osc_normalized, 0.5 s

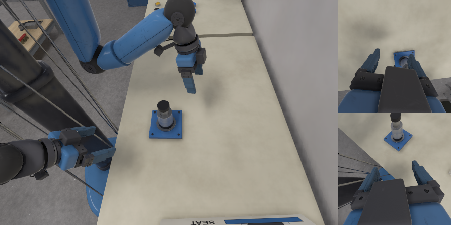R 236 24 173, 4 70 -71, 100 -5 0, 94. L 332 365 199, 21 7 -97, 34 -94 0, 80. Base. Camera 558 10 634, -40 39 -83, 76 64 -7

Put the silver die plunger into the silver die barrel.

[0.000, 0.000, 0.000, 0.000, 0.000, 0.000, -1.00, 0.083, 0.204, 0.027, 0.004, -0.026, 0.005, -0.69, 0.000, 0.000, 0.000]
